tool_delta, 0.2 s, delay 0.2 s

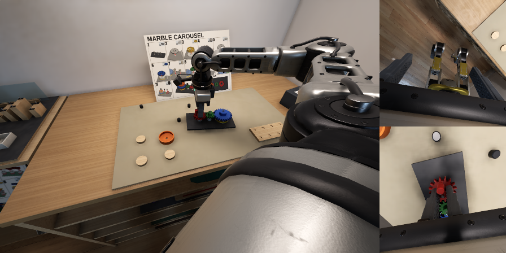R 42 369 439, 1 100 0, -7 0 100, 15. L -288 116 21, 0 100 0, 70 0 72, 110. Base. Head -46 46. Camera 1230, 0 72 70, 100 0 0

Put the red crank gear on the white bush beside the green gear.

R500500501500500500511 L500500500 B500500500
